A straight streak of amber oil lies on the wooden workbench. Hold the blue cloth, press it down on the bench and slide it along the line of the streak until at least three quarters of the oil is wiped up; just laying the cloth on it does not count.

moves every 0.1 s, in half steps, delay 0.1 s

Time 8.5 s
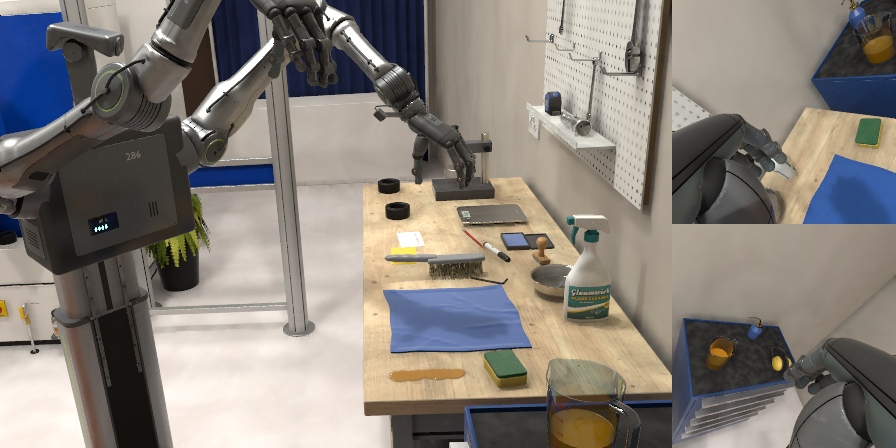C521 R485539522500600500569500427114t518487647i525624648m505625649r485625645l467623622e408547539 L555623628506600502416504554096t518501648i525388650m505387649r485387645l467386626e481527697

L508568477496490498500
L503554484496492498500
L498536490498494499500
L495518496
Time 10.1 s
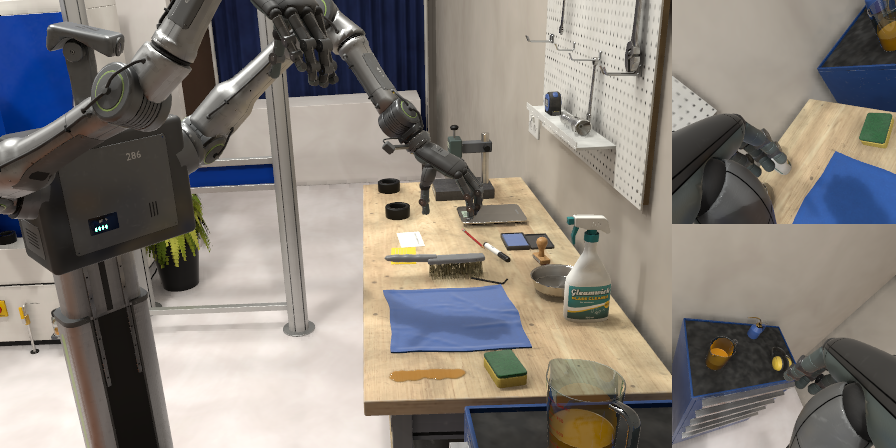C521 R485539522500600500569500427114t518487647i525624648m505625649r485625645l467623622e408547539 L559638623507600501412506547096t518501648i525388650m505387649r485387645l467386626e485527678

hold
hold
hold
hold
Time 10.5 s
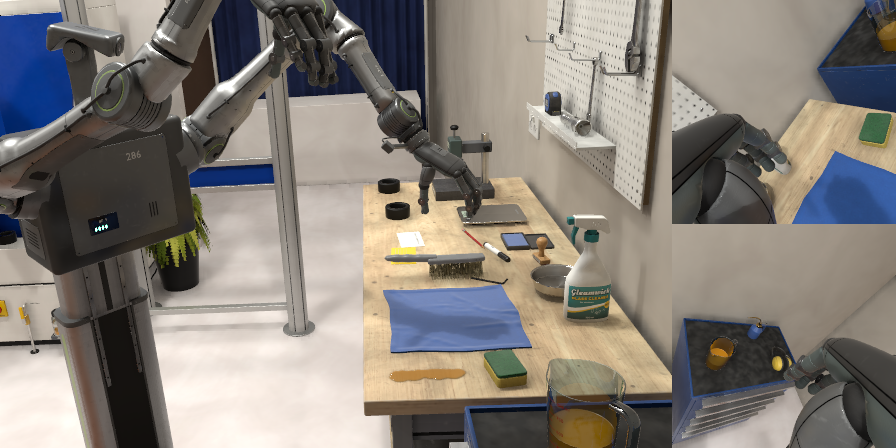C521 R485539522500600500569500427114t518487647i525624648m505625649r485625645l467623622e408547539 L558638624507600501412506547096t518501648i525388650m505387649r485387645l467386626e485527679

L498496504
L501494507
L505492513499498497500
L507488519498498495500
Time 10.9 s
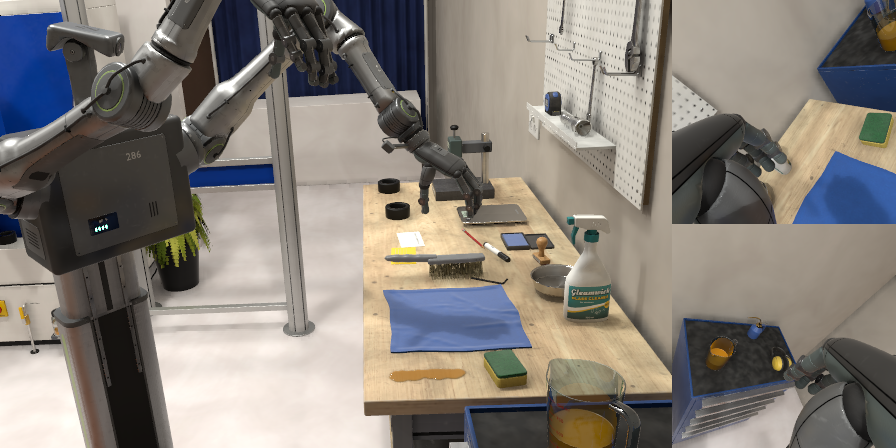C521 R485539522500600500569500427114t518487647i525624648m505625649r485625645l467623622e408547539 L559638624507600501412506547096t518501648i525388650m505387649r485387645l467386626e485527679

L509488527499496493500
L513486533499496493500
L518484537499496493500
L521482543500496491500
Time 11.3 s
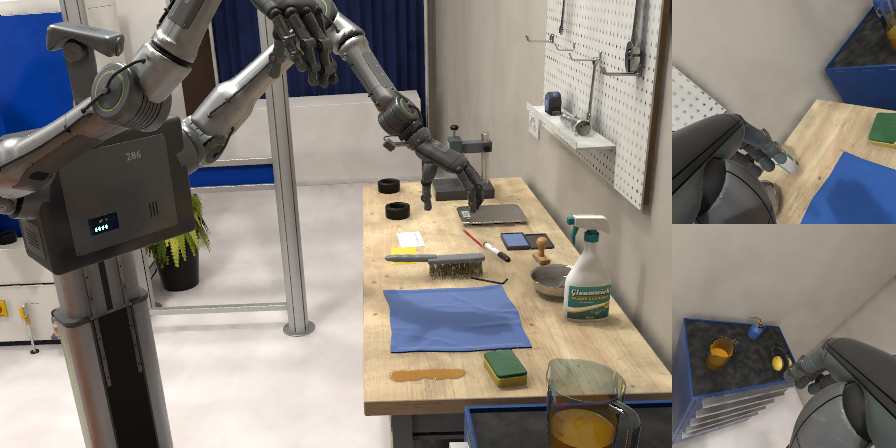C521 R485539522500600500569500427114t518487647i525624648m505625649r485625645l467623622e408547539 L561637628510599500412509546096t518501648i525388650m505387649r485387645l467386626e486529685

L522484548498494490500
L522486552499494488500
L523488555499492488500
L524490558499492488500
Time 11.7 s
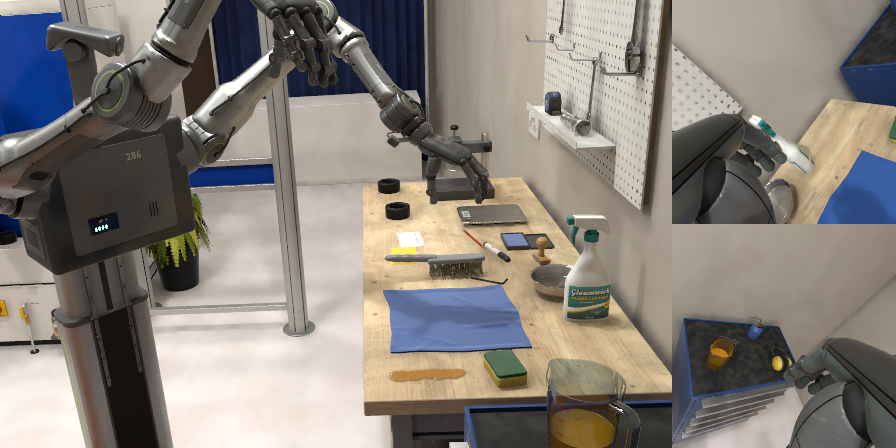C521 R485539522500600500569500427114t518487647i525624648m505625649r485625645l467623622e408547539 L566634636516599499411515542096t518501648i525388650m505387649r485387645l467386626e486535700

L524492558499492488500
L523496559499492488500
L521500559499490488500
L519506558498490490500
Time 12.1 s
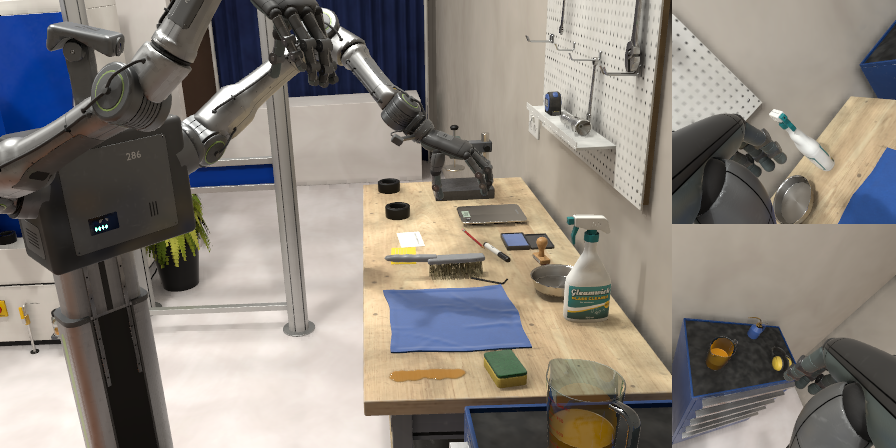C521 R485539522500600500569500427114t518487647i525624648m505625649r485625645l467623622e408547539 L570634644522598500410520539096t518501648i525388650m505387649r485387645l467386626e486541711

L518510555498490490500
L515514553498490490500
L512516550500490491500
L509520546499490493500e501576549
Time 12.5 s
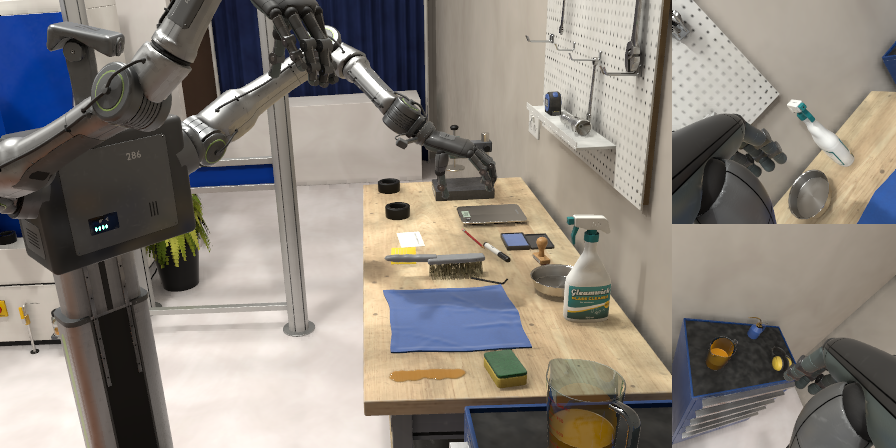C521 R485539522500600500569500427114t518487647i525624648m505625649r485625645l467623622e408547539 L575636653527596500409526533096t518501648i525388650m505387649r485387645l467386626e486554723

L507522541499490493500e501578545
L505526536498490495500e501584545
L501528531498492495500e502586538
L499528526498492495500e502590534
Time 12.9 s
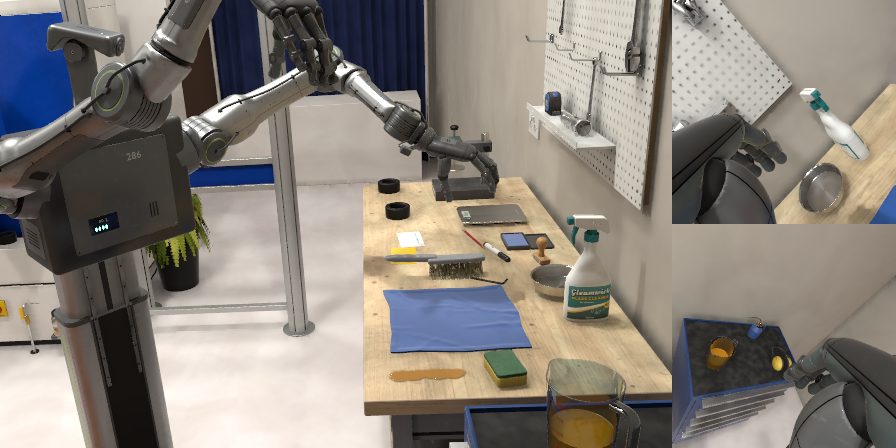C521 R485539522500600500569500427114t518487647i525624648m505625649r485625645l467623622e408547539 L578640660531595501409530528096t518501648i525388650m505387649r485387645l467386626e486566731

L497528521500492496500
L497528516499492497500
L497524512499494497500
L498522510498494499500
